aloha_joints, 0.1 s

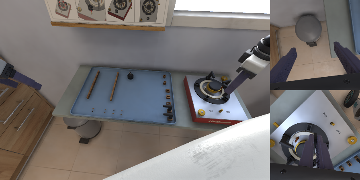R joints 74 104 -74 118 -86 88 -2, 291 -492 135, 0 1 -100, -27 96 1, 7. L joints 96 51 -96 85 -89 71 -172, 590 286 144, 28 -13 -95, -44 -90 0, 93. Torso joints 334. Base. Head -20 52. Camera 141 -26 516, 58 -21 -79, -34 -94 0
[1.671, 0.896, -1.682, 1.490, -1.551, 1.231, -2.995, 0.73, 1.285, 1.821, -1.289, 2.056, -1.501, 1.544, -0.032, 0.06, 0.334, 0.000, 0.000, 0.000, -0.350, 0.906]

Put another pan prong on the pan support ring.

[1.671, 0.896, -1.682, 1.489, -1.551, 1.232, -2.995, 0.73, 1.314, 1.840, -1.331, 2.027, -1.513, 1.538, -0.029, 0.04, 0.334, 0.000, 0.000, 0.000, -0.349, 0.904]
